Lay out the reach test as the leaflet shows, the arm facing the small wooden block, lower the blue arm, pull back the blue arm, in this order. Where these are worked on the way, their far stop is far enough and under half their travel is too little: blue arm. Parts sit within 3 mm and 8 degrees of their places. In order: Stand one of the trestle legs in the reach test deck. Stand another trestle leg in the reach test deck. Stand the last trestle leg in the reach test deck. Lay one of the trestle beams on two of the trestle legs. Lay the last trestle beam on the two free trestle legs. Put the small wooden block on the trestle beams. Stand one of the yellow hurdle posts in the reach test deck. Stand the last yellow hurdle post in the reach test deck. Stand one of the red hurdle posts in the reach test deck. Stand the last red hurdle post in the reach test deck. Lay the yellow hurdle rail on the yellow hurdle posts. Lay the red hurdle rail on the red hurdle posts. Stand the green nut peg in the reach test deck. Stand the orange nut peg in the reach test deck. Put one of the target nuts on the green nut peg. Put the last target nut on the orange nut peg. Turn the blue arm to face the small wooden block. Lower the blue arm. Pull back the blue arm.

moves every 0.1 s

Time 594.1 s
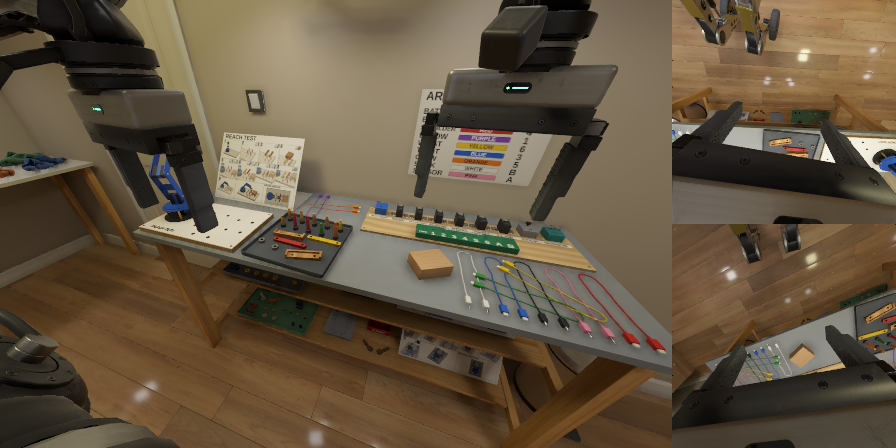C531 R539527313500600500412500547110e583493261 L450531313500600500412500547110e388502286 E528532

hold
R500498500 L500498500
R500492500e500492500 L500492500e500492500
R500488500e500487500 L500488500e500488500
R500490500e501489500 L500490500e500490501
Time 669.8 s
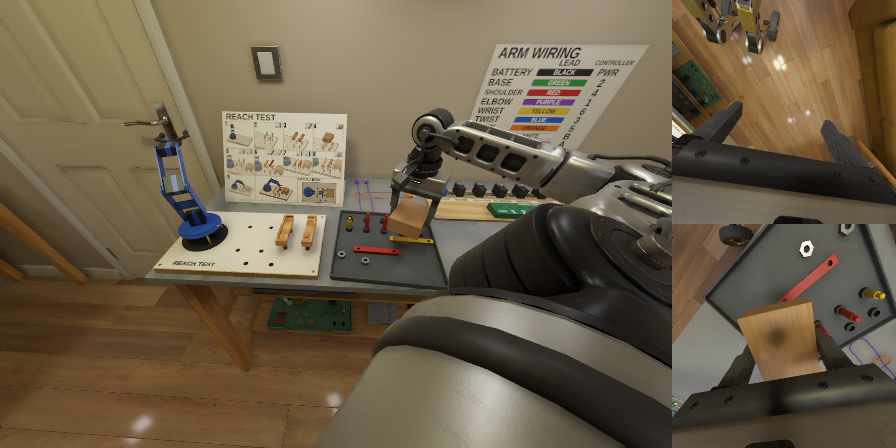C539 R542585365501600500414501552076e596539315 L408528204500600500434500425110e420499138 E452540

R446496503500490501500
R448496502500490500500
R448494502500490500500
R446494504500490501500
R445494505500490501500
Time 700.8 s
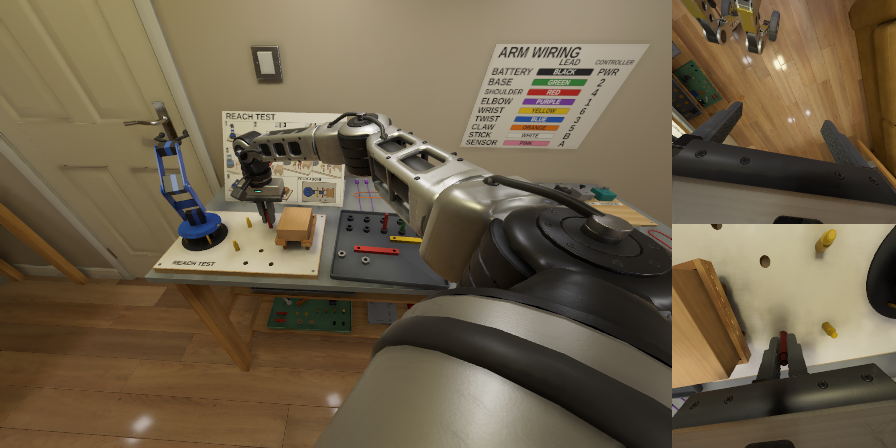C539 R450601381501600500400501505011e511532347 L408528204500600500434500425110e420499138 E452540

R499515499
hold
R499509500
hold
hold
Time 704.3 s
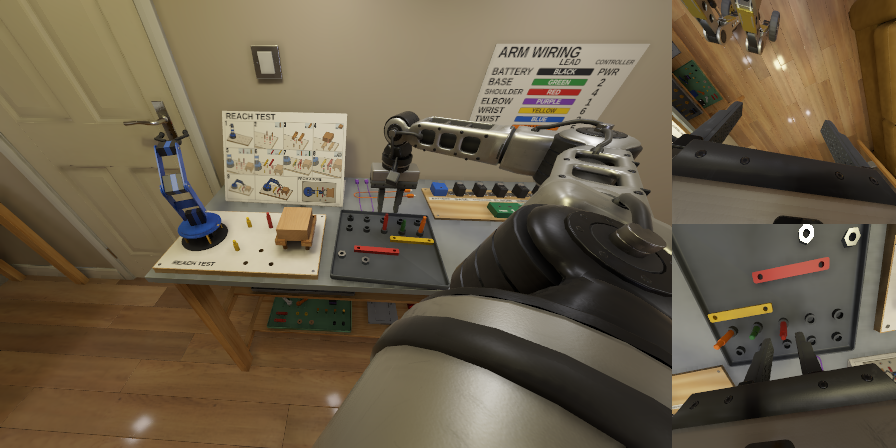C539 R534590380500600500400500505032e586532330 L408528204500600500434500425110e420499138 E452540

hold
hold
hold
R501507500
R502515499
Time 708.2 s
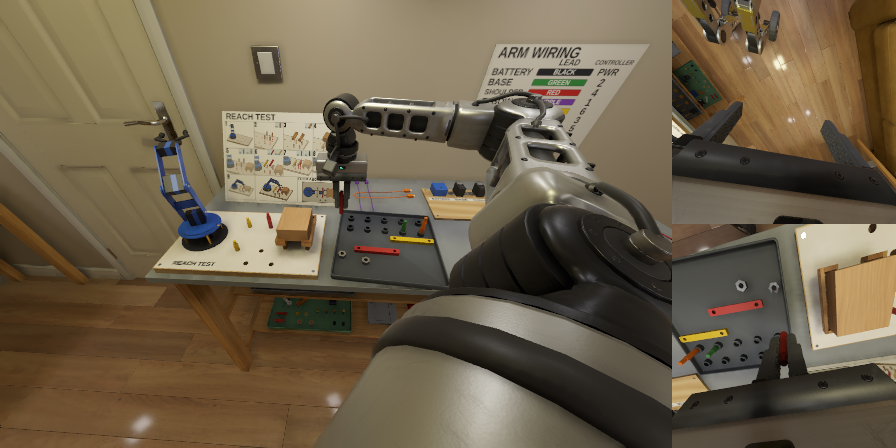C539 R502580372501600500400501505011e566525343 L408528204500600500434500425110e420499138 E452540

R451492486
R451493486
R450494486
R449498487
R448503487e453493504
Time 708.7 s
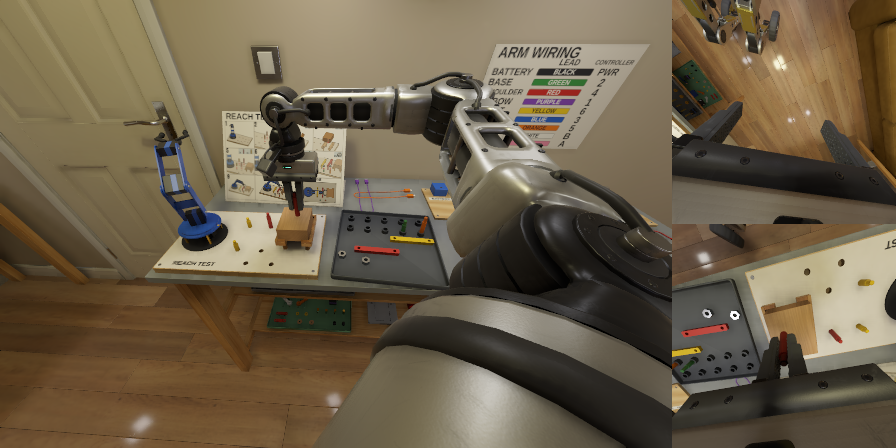C539 R472577363501600500400501505011e542520350 L408528204500600500434500425110e420499138 E452540

R448509486e452495501
R452514486
R463525490
R474533496
R487533500
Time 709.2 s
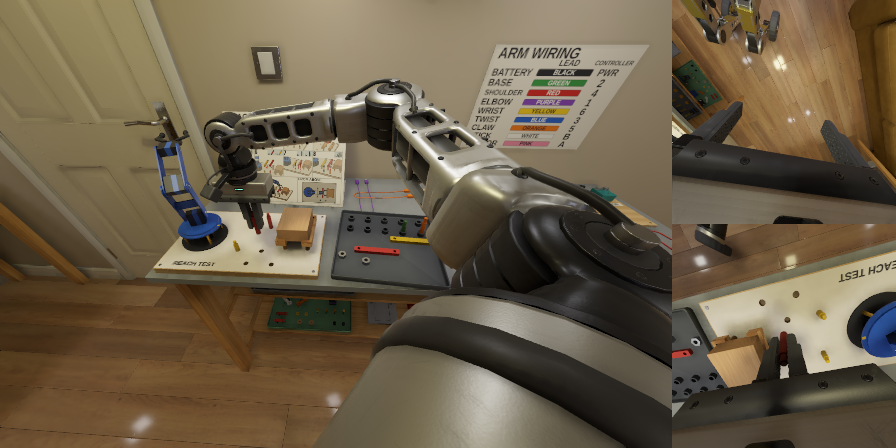C539 R449587357501600500400501506011e520522349 L408528204500600500434500425110e420499138 E452540

R496527501
R501519500
R501513500
R500509500
R500506500
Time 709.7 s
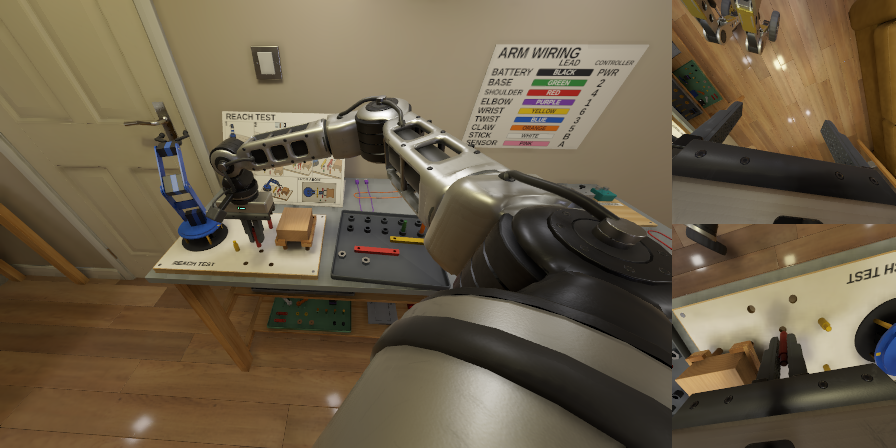C539 R448597357500600500400500505011e518527349 L408528204500600500434500425110e420499138 E452540

R500504499
R500503499
R500502500
R501502500
R501501500
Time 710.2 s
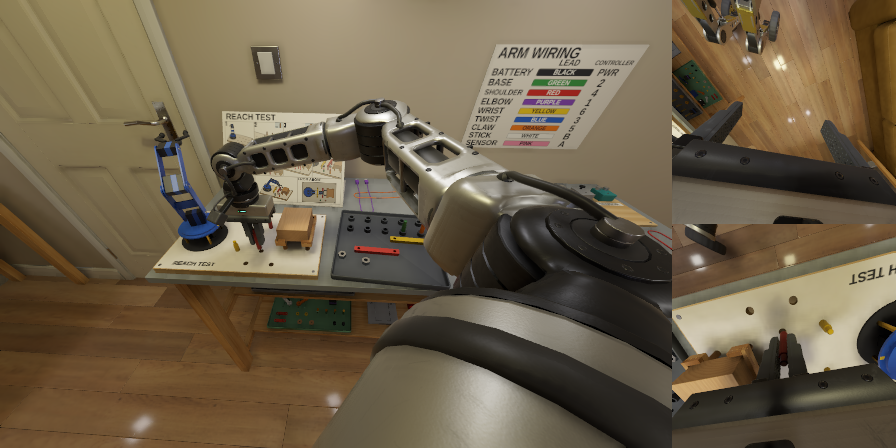C539 R448599357500600500400500505011e518528349 L408528204500600500434500425110e420499138 E452540

hold
hold
R501503500
R502506500
R502508500
R500509500
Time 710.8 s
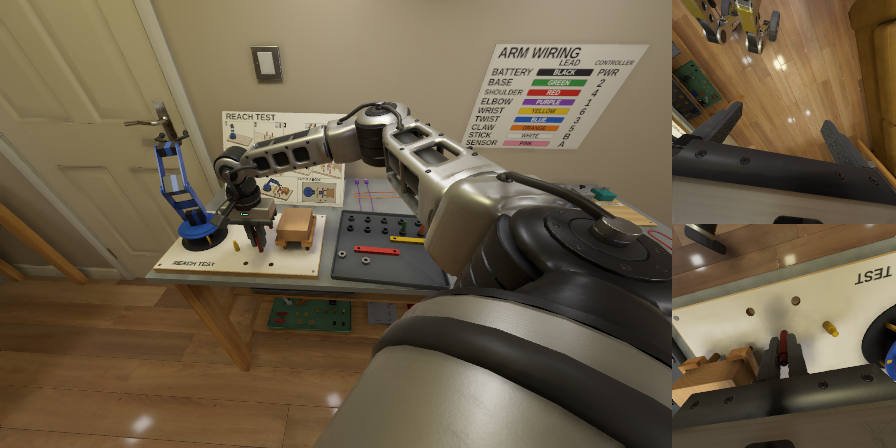C539 R449601357500600500400500505011e518529349 L408528204500600500434500425110e420499138 E452540

R500511500
R501512500
R501507500
R501503500
hold
hold
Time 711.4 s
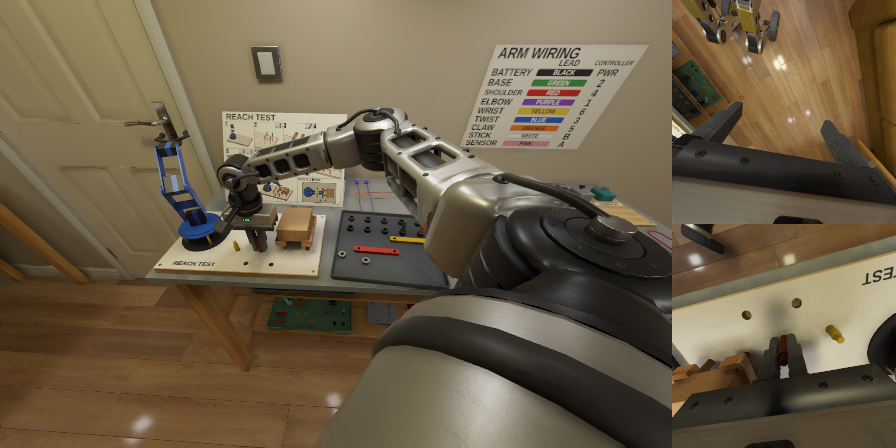C539 R449605357500600500400500505011e518530349 L408528204500600500434500425110e420499138 E452540

R501503500500500500521
hold
hold
hold
R499493500
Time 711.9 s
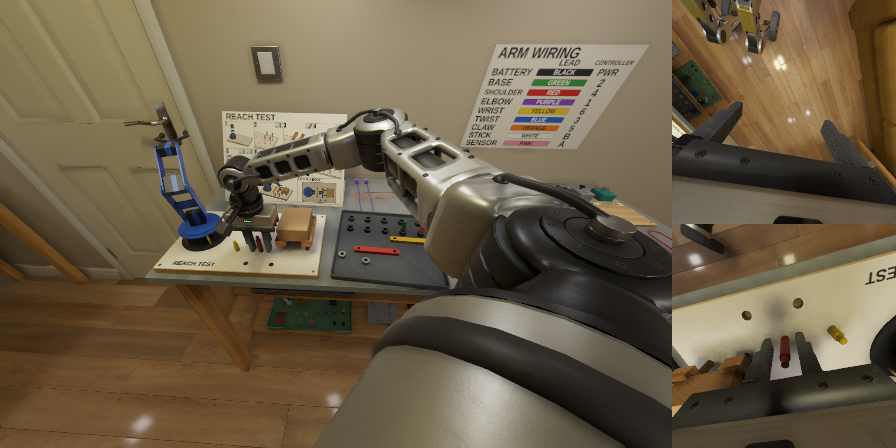C539 R449605357500600500400500505032e518531349 L408528204500600500434500425110e420499138 E452540

R499482501
R498471501
R499464500
R504461500500504500500e507479500
R512462501500511499500
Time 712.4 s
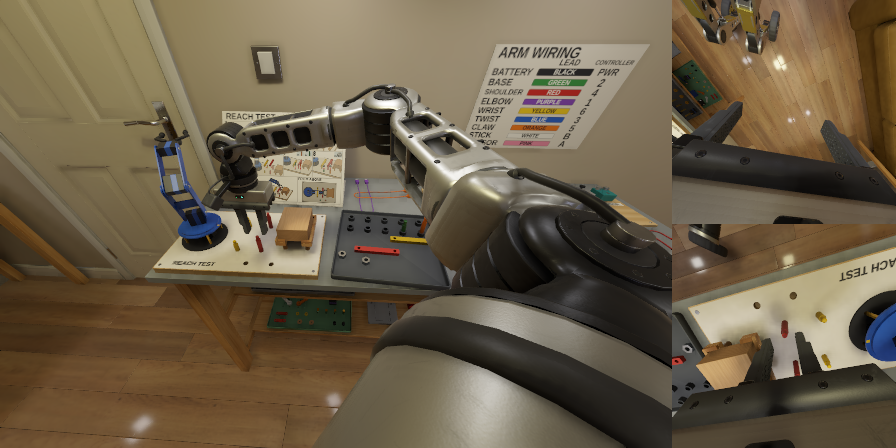C539 R449590357500600500400500508032e520523349 L408528204500600500434500425110e420499138 E452540

R524468503500517499500
R536477504500519500500
R544487505500518500500
R548496506500518500500
R548501507500518500500
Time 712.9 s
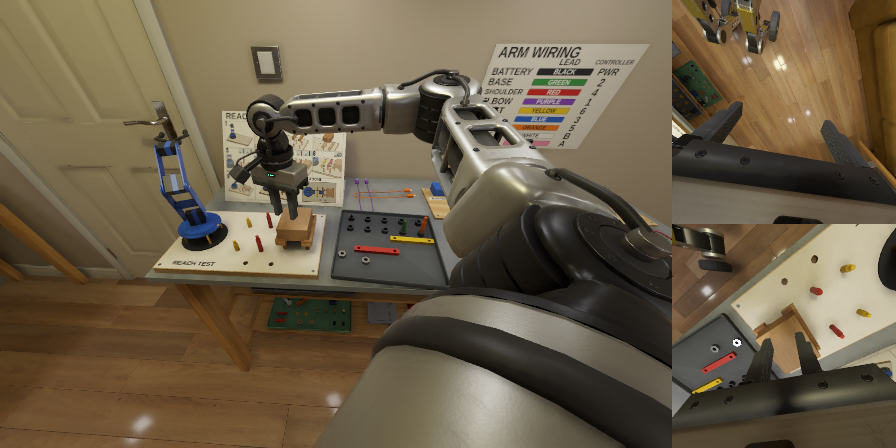C539 R472579360500600501410499543032e540519350 L408528204500600500434500425110e420499138 E452540

R548502507499518500500
R547503506499518499500
R547505505500519499500
R547506505500519500500
R547507506500518500500
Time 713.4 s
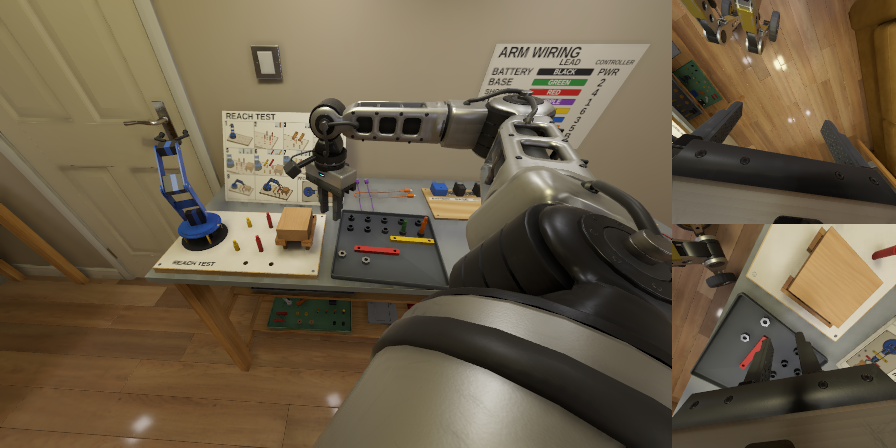C539 R498581363500600500431500572032e565524344 L408528204500600500434500425110e420499138 E452540

R546509505500518499503
R546510503500518499500
R545510502500518500495
R544509502500518500500
R545509503500518499500
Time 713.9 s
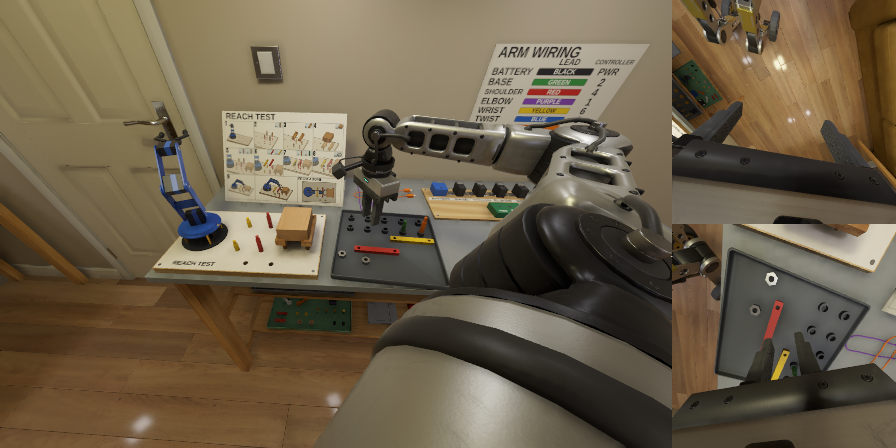C539 R523586365500600500459500591030e584531331 L408528204500600500434500425110e420499138 E452540

R546510505500518499500e526514472
R546511507500519500500
R545512507500518500500
R544513507500518500500
R540513506500518500500
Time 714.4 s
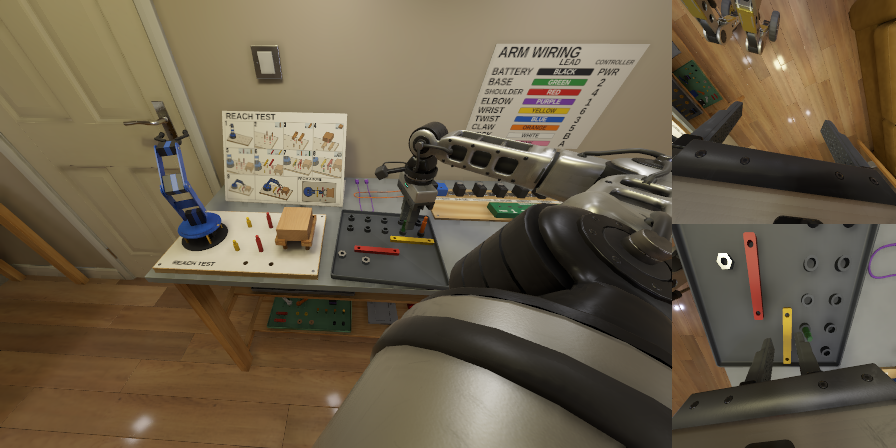C539 R547593369500600500493500600030e596537317 L408528204500600500434500425110e420499138 E452540

R529515504500517499500e507506487
R513519502500514499500e502505495
R502519500500509500500
R500512500
R500505500
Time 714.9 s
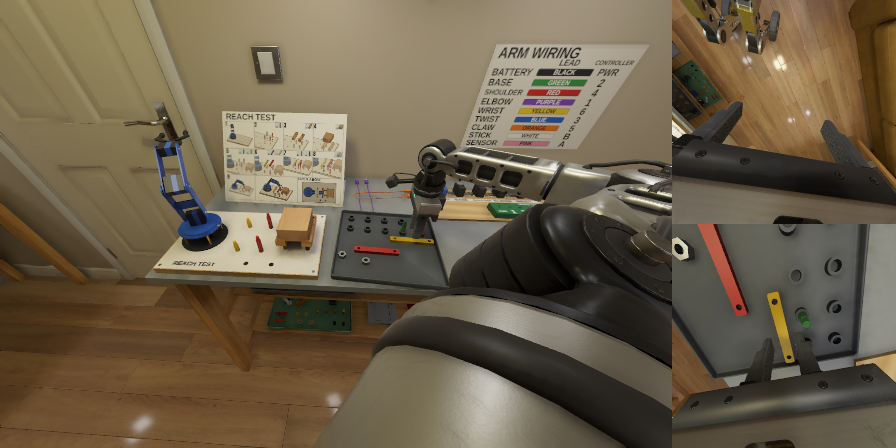C539 R553601370500600500511500599030e598539314 L408528204500600500434500425110e420499138 E452540

R500502500
hold
hold
R500509499
R499518498
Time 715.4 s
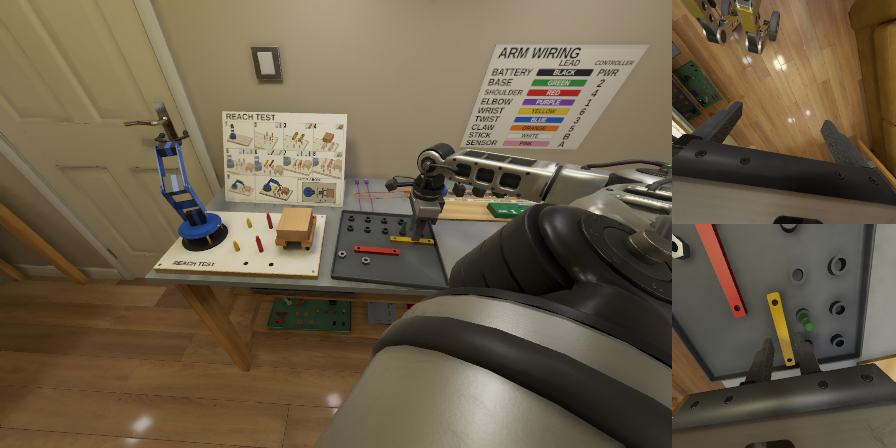C539 R553604369500600500511500599030e598539314 L408528204500600500434500425110e420499138 E452540

R499518498500501500500
R500513498
R500507499
hold
hold
R500500500500500500470
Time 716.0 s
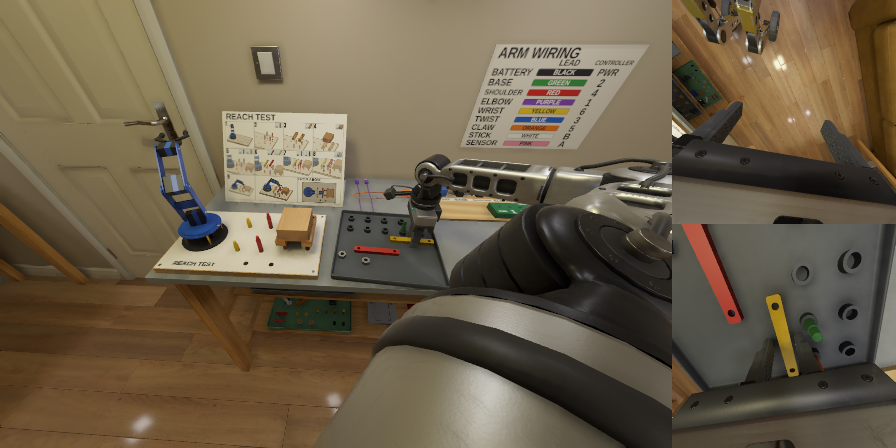C539 R552609369500600500511500599030e597538314 L408528204500600500434500425110e420499138 E452540

hold
hold
hold
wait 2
R499488500
R497475500500498500500e502504496
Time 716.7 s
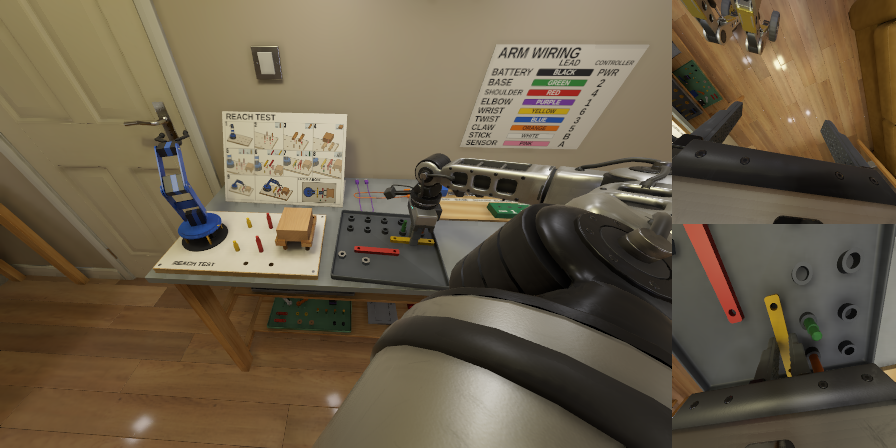C539 R552607369500600500511500599015e597538314 L408528204500600500434500425110e420499138 E452540

R491467500500492500500
R483466501500485500500
R468472501500482500500
R456479500500482500500
R450483501500482499500
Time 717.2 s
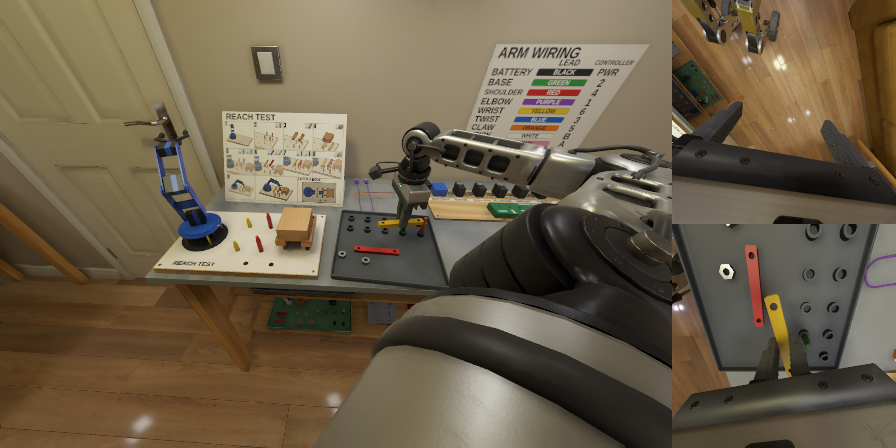C539 R539591369500600501485499599015e593536321 L408528204500600500434500425110e420499138 E452540

R449485501500482500500
R448487501499481500500
R448489501499481501500
R448490501500482501500
R448491501501482500500
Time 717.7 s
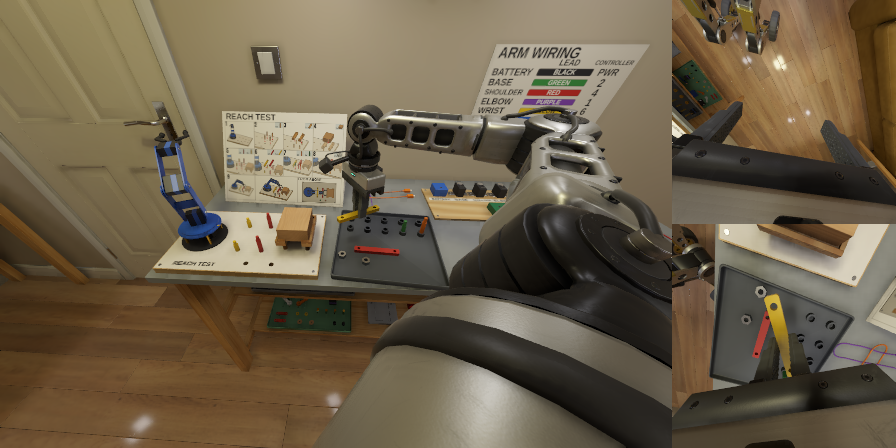C539 R511584369500600500452500588015e575528338 L408528204500600500434500425110e420499138 E452540

R447493501500482500500e457484523
R446495501500482501500e455485520
R446495501500482501500e451486517
R445497501500481500500
R445496501500481500500
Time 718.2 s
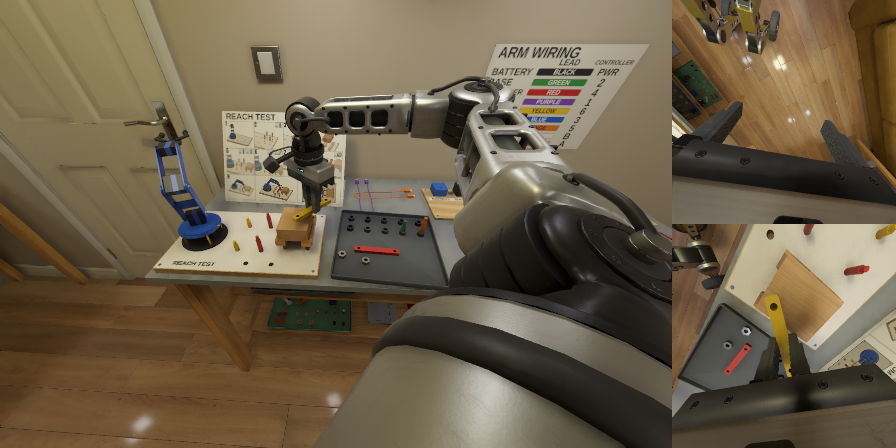C539 R481581370501600500425501566015e549521348 L408528204500600500434500425110e420499138 E452540

R446497501500482501500
R446497502501482501500
R445499502501482500500
R445502501500482500500
R448507500500482501500
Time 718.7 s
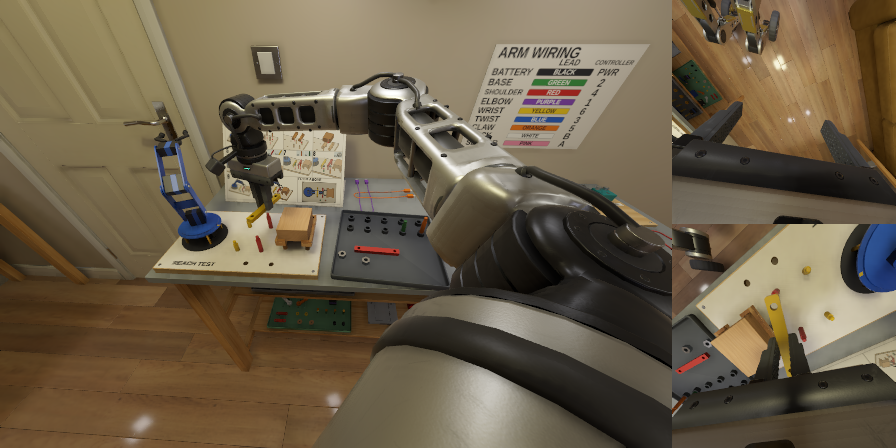C539 R451581370501600500407501536015e519520348 L408528204500600500434500425110e420499138 E452540

R452512499501482501500
R459517499501482501500
R475522500500484500500
R491525501500488500500
R499520501501494501500
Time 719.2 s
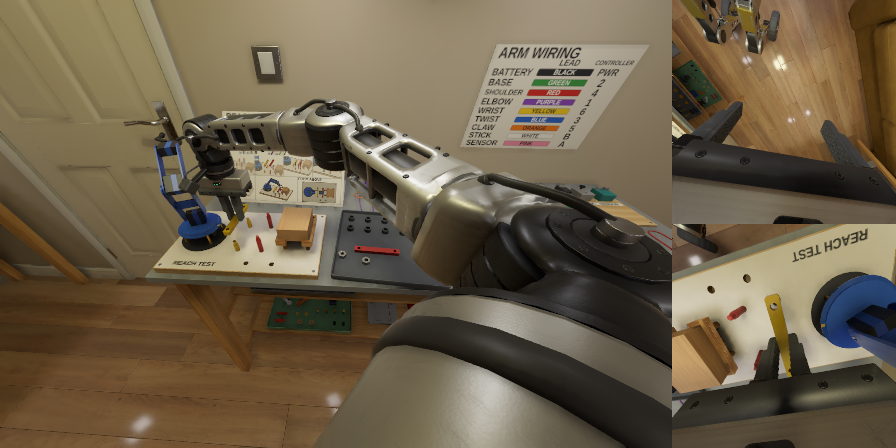C539 R433591370501600500400501506015e499527342 L408528204500600500434500425110e420499138 E452540

R500514501
R501509501500500500500
R501506501
R500503501
R500502500
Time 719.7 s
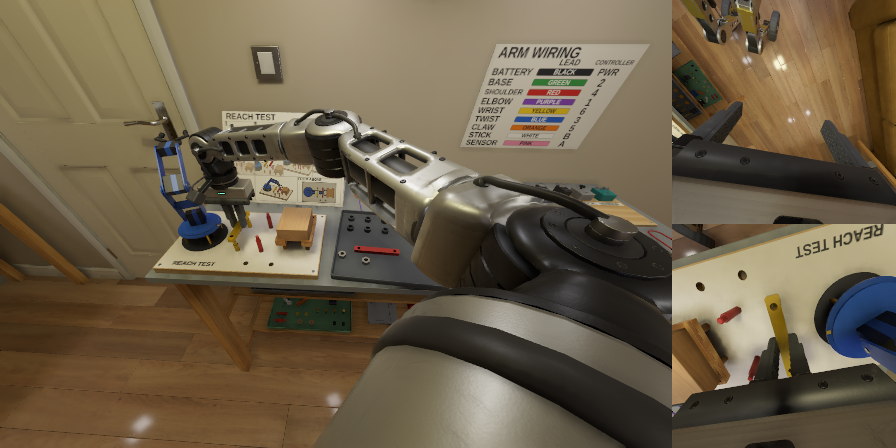C539 R433596370500600500400500505015e499530342 L408528204500600500434500425110e420499138 E452540

R501501500
R501501501
hold
R500500500
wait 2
R500501500
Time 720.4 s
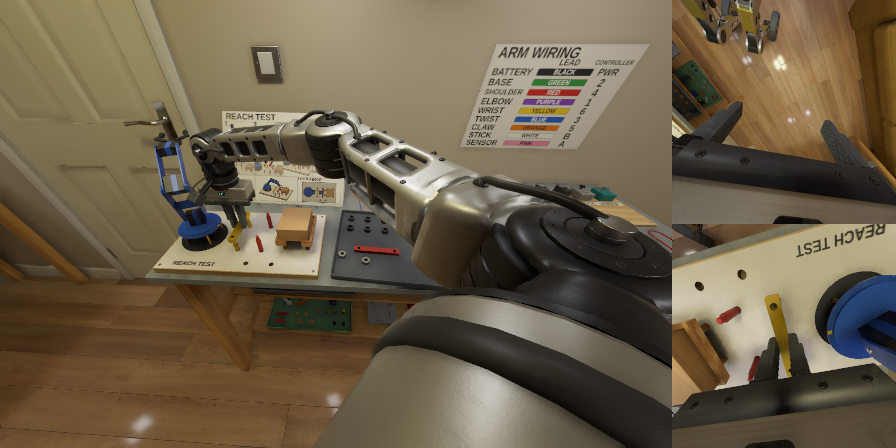C539 R433596370500600500400500505015e499530342 L408528204500600500434500425110e420499138 E452540

R501503500
R500506500
R500508501
R499509500
R499509499
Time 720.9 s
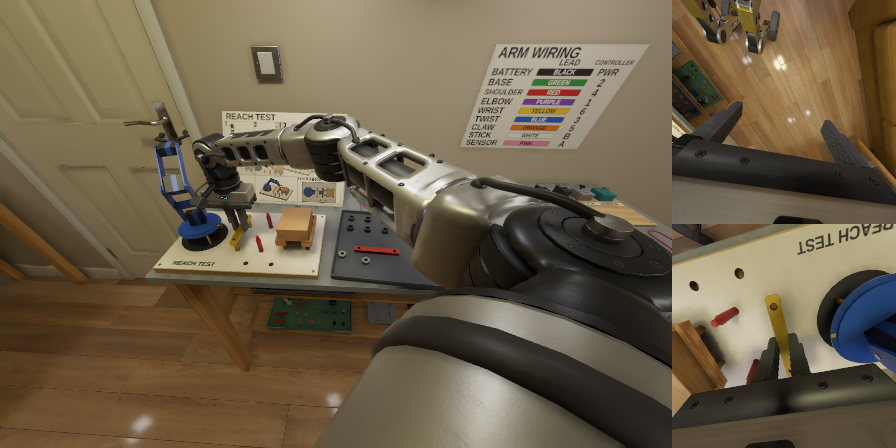C539 R434599370500600500400500505015e498532342 L408528204500600500434500425110e420499138 E452540

R500506499
R500502500
hold
hold
R500502499500500500521
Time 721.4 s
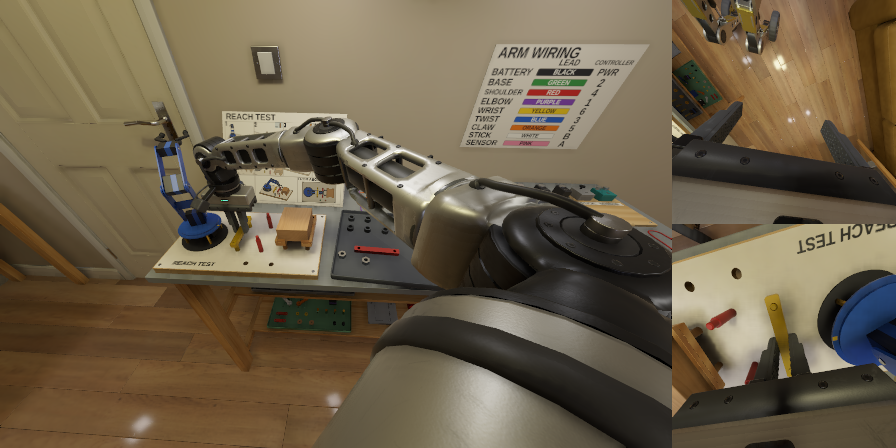C539 R433600370500600500400500505015e498532342 L408528204500600500434500425110e420499138 E452540

hold
hold
hold
R500497500
R500487500
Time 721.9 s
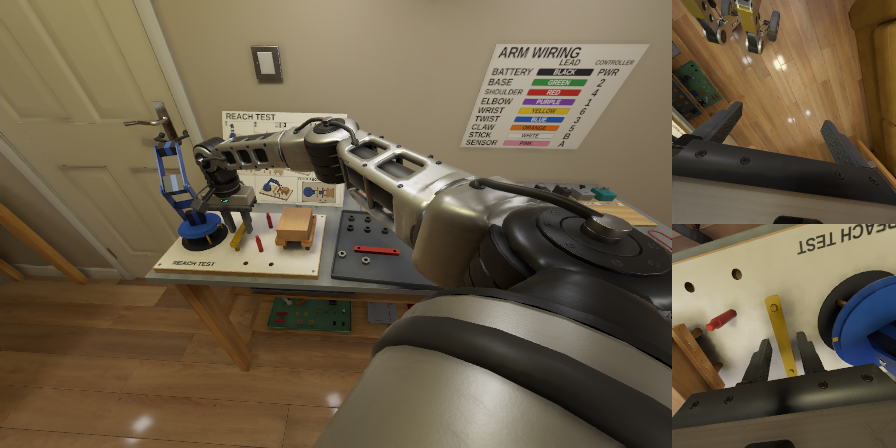C539 R433600370500600500400500505036e498532342 L408528204500600500434500425110e420499138 E452540

R500476499500501500500
R505471499500508500500
R512472498500515500500
R524478497500518500500e529482512
R535485496500519500500e540484514
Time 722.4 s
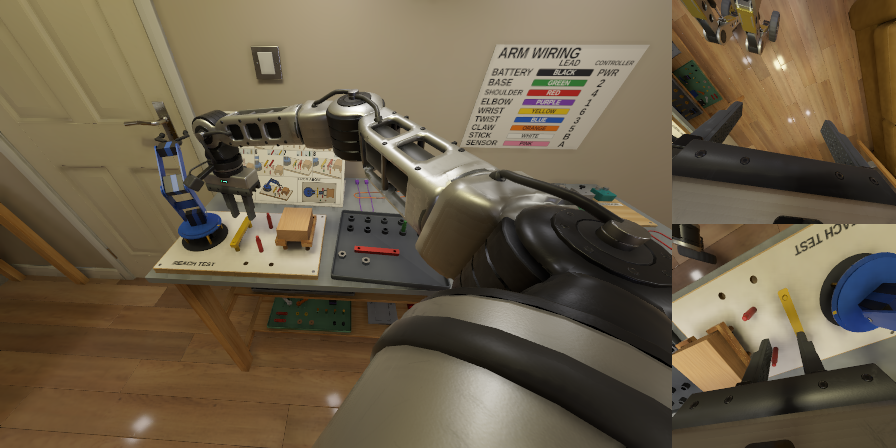C539 R439587369500600501403500523036e507524345 L408528204500600500434500425110e420499138 E452540

R541491495499519500500e545487512
R543493495499519500503e547491509
R543495495500519499500
R543496495500519499494
R544498496499519500500
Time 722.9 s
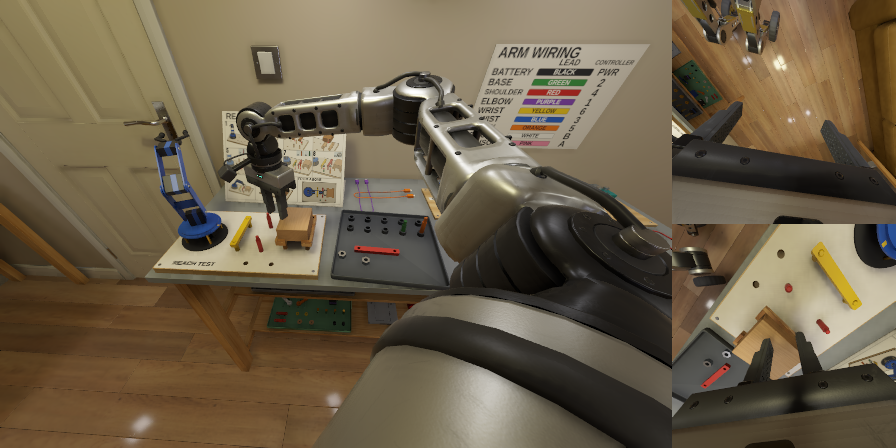C539 R464583366500600501420500559033e532519350 L408528204500600500434500425110e420499138 E452540

R544500497499519500500
R544501497500519499500
R544502496500519499500
R544503496500519500500
R544504496499519500497
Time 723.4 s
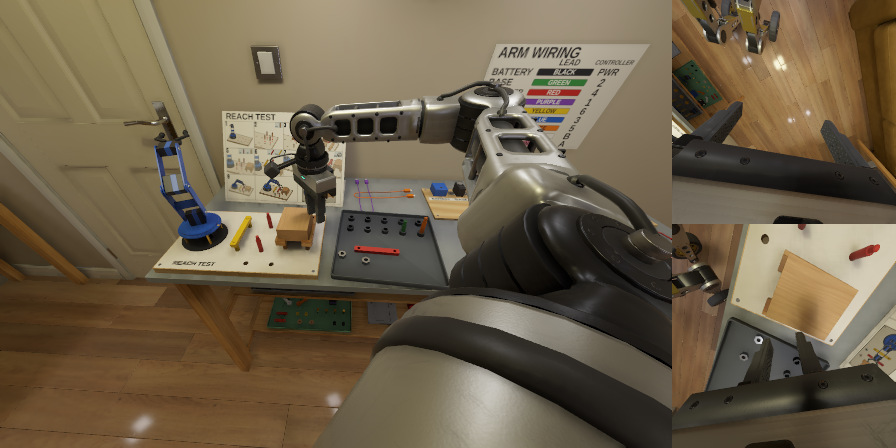C539 R488584364500600501446499584033e556522347 L408528204500600500434500425110e420499138 E452540

R544504494499519500507
R544504493500518500500
R544505493500518499500
R542507495500519499500
R541510496500519500500
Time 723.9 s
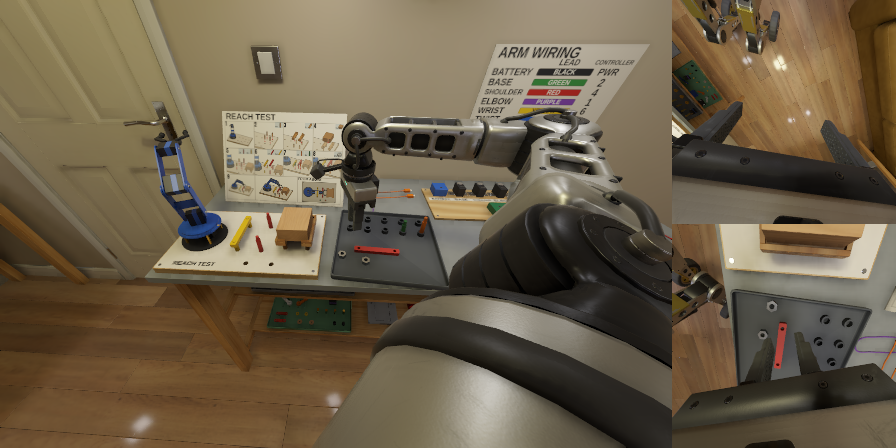C539 R512587361500600501479499598030e578529336 L408528204500600500434500425110e420499138 E452540

R540513495500519500500
R533518496500519499500
R524523499500518499500e513509485
R512525500499515500500
R503523500500512500500
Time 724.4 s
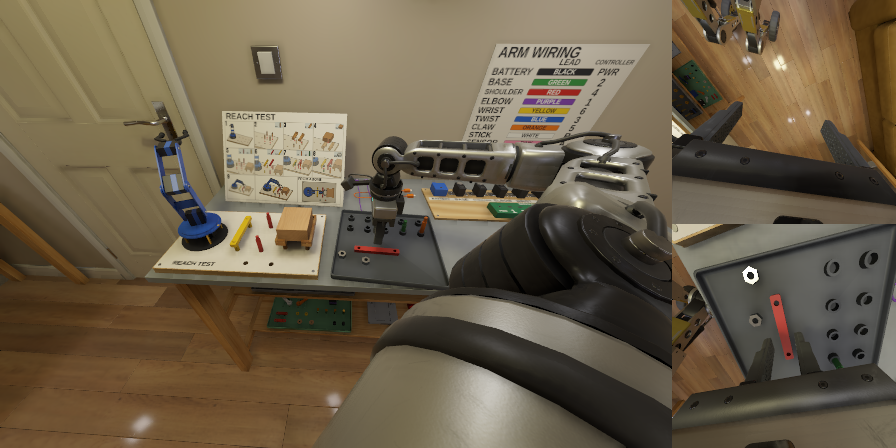C539 R525597360500600500510500600030e589534326 L408528204500600500434500425110e420499138 E452540

R500516499500507500500
R499508499500502500500
hold
hold
hold
R502504500500498500500
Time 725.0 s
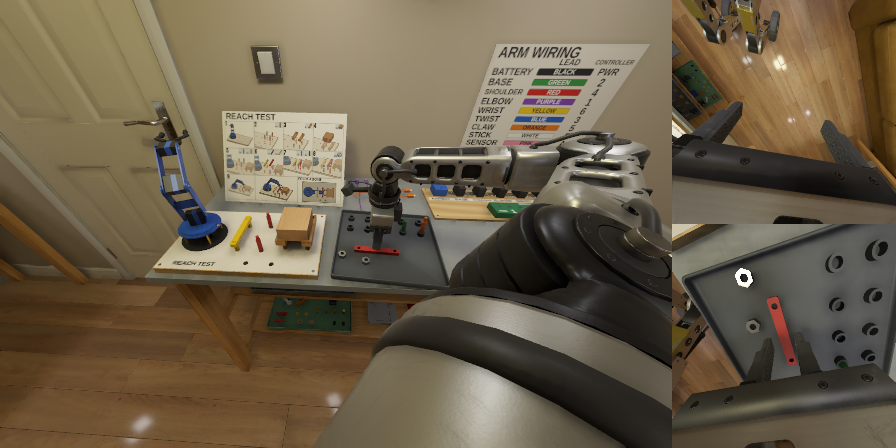C539 R525601360500600500516500599030e588534327 L408528204500600500434500425110e420499138 E452540

R503509499500496500500
R502512499500497500500
R500514499500498500500
R499513499
R500509500
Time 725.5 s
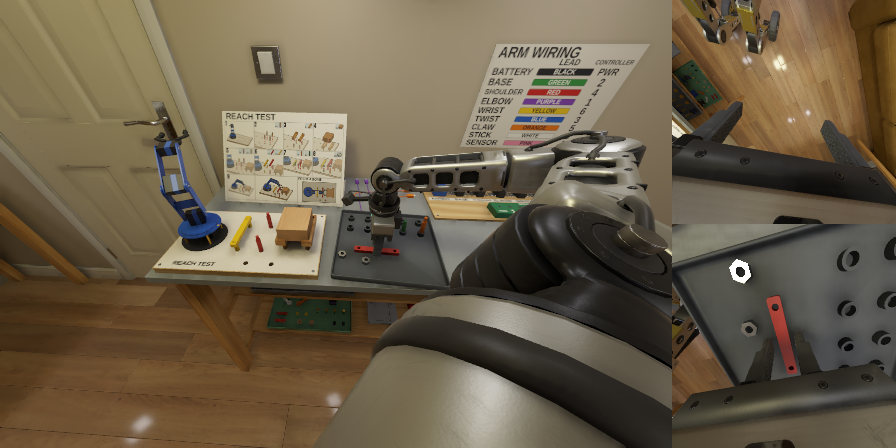C539 R526608359500600500511500599030e587533328 L408528204500600500434500425110e420499138 E452540

R500505500
hold
hold
R500499500500500500470
hold
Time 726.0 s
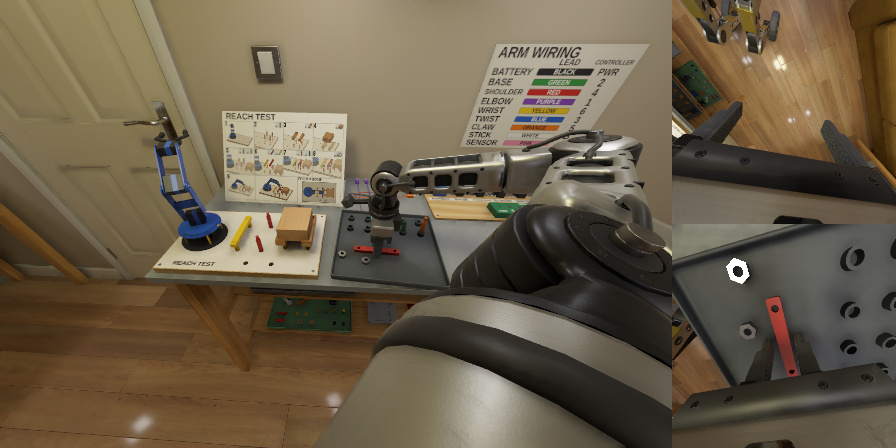C539 R526609359500600500511500599016e587533328 L408528204500600500434500425110e420499138 E452540

hold
hold
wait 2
R499487500
R499475499500499500500
R499471499500492500500
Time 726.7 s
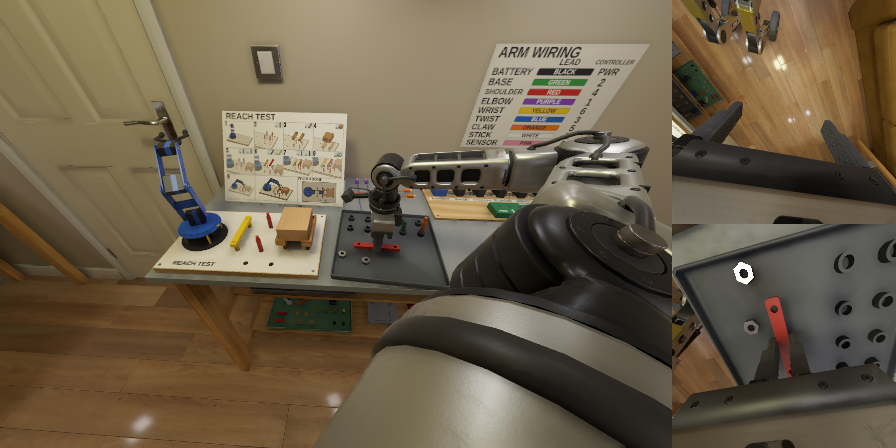C539 R525603359500600500510500599015e588534327 L408528204500600500434500425110e420499138 E452540

R496472501500485500500
R488473501500482500500
R479474501500482500500
R471477503499482499500
R468482505499481499500
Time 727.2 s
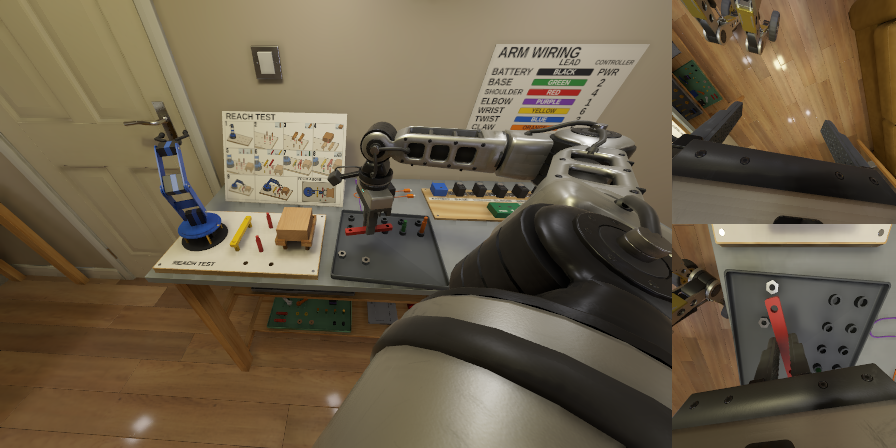C539 R517589360500600500479500598015e583531332 L408528204500600500434500425110e420499138 E452540

R467487506500481500500
R467489506501482501500
R467492505500482501500e472488517
R466494505500482500500e470485516
R466494505500482500500
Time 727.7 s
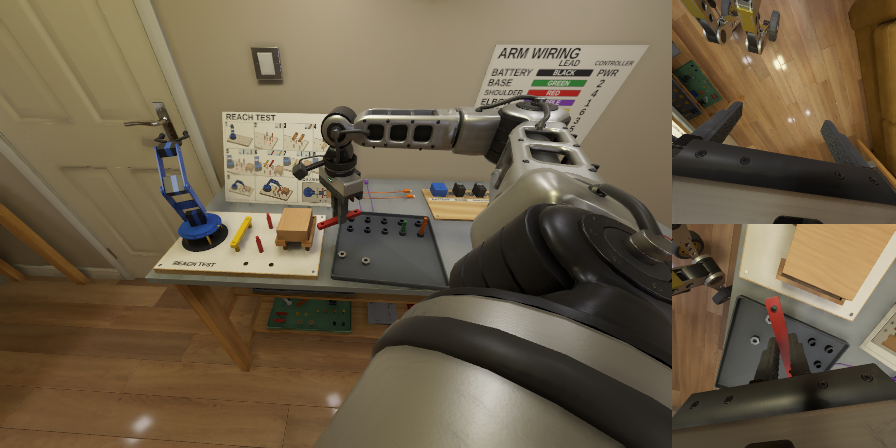C539 R499584363500600500446500584015e567525342 L408528204500600500434500425110e420499138 E452540

R466495505500482500500
R466496504500482500500
R466497503500482500500
R466498504500481501500
R466499505500481501500
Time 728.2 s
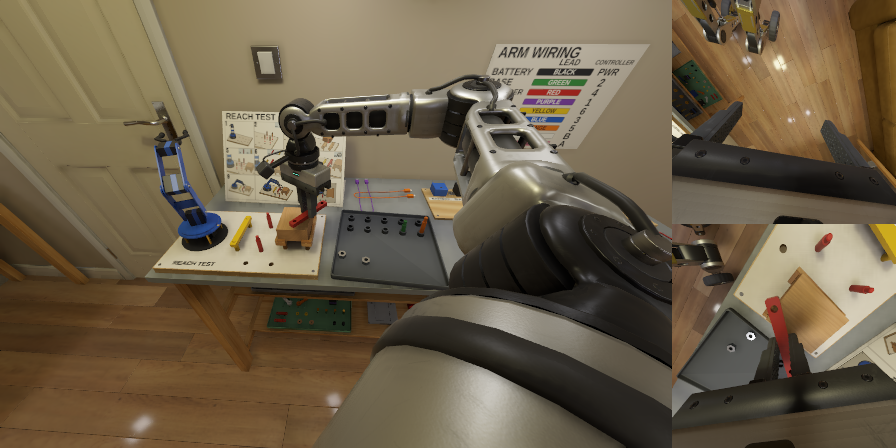C539 R480581365501600500420501560015e550520348 L408528204500600500434500425110e420499138 E452540

R466500505500482500500
R465501504501482500500
R464502505501482501500
R463503506500482501500
R465505505500482500500
